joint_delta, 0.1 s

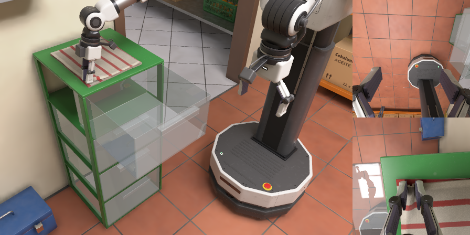R joints 84 12 14 5 -57 -13, 785 -391 904, 23 0 -97, -2 -100 0, 14. L joints 127 0 67 0 -59 0, 680 248 1112, 0 0 -100, 0 -100 0, 96. Torso joints 752. Camera 1257 534 1580, -54 -53 -65, -72 69 4

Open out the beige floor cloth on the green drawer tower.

R510505521503514492493 L499500499500499500500
